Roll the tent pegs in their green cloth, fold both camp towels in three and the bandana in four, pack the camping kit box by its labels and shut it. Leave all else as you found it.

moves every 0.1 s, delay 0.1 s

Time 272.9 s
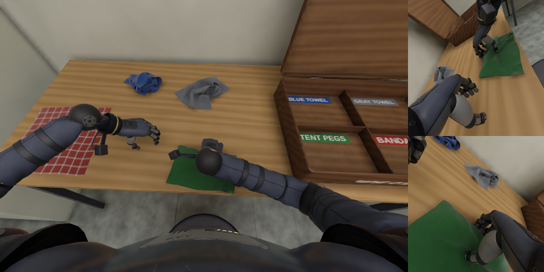C558 R501652319499600498512502599054t516508625i521581625m504571626r487566622l473555609e574622274 L444638326500600500408500461050t515486624i521420625m504420625r488420622l472418609e372588257 E500558

Rt499503500m500494500r500493499l500495500
Rm500494500r500493499l500495500
Rt499502500m501493499r500493499
Rm501493499r500493499
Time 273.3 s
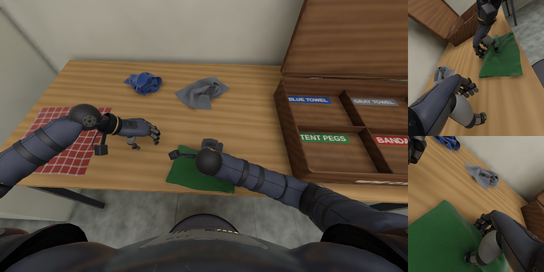C558 R500652319499600498513502599055t516505624i521581625m503568626r487561622l472549610e574622274 L444638326500600500408500461050t515486624i521420625m504420625r488420622l472418609e372588257 E500558

Rt499503500m501493499r500493499
Rt499504500m500493499r501493499
Rt499504500r501493499
Rm500493499r501492499
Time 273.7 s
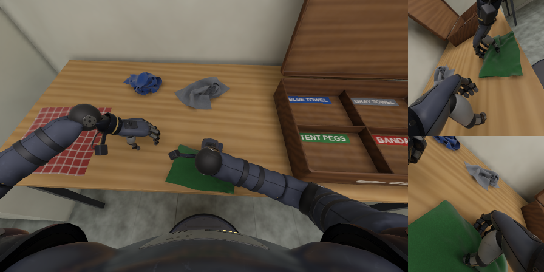C558 R500652319499600498513502599057t517502624i521581625m504565626r487557623l472549609e574622274 L444638326500600500408500461050t515486624i521420625m504420625r488420622l472418609e372588257 E500558

Rt498509500i500498500m500498499r500510499l499513501
Rt498514500i500495499m500497498l500520500
Rt499520500i500493500m500495498
Ri500494500r501503500l501508499
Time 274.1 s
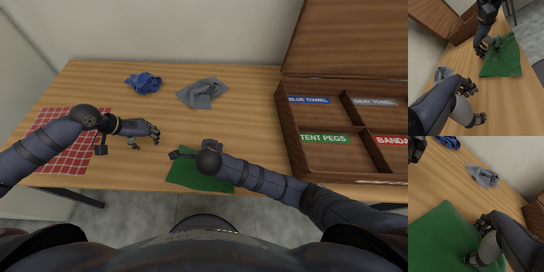C558 R500652319499600498513502599050t517506624i521577625m503565625r487566622l472566610e574622274 L444638326500600500408500461050t515486624i521420625m504420625r488420622l472418609e372588258 E500558

Rt499518499i500494500m501491499r501498499l500500499
Ri500495499m501490498l500497500
Rt498518498i500496499m501489498
Rl500498500
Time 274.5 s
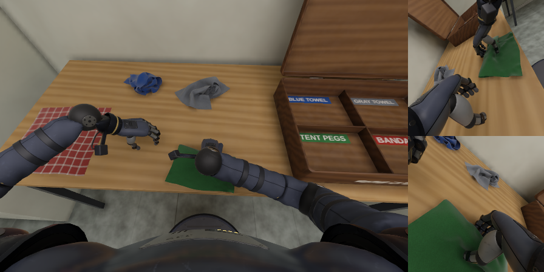C558 R500652319499600498513502599046t518508625i521571625m504566626r488564621l472565609e574622274 L444638326500600500408500461050t515486624i521420625m504420625r488420622l472418609e372588258 E500558

hold
Ri500498500
Rm500488497l500499500
R501503500t498518499
